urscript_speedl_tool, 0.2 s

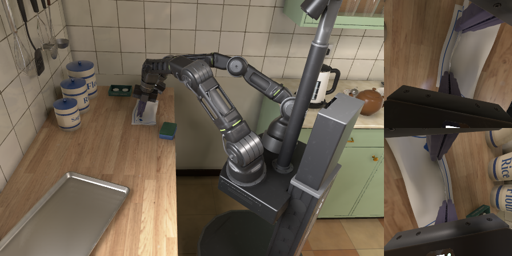R -219 798 1355, -53 84 -3, -84 -54 -4, 2. L -215 798 1227, -26 97 -1, 96 26 5, 2. Camera 824, 3 58 82, 100 -5 0

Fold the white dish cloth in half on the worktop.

speedl(in_tool([0.000, -0.002, -0.001, 0.01, -0.03, -0.02]), a=5) # right
rq_move(220) # right
speedl(in_tool([-0.003, -0.002, 0.001, 0.00, 0.00, 0.00]), a=5) # left
rq_move(220) # left
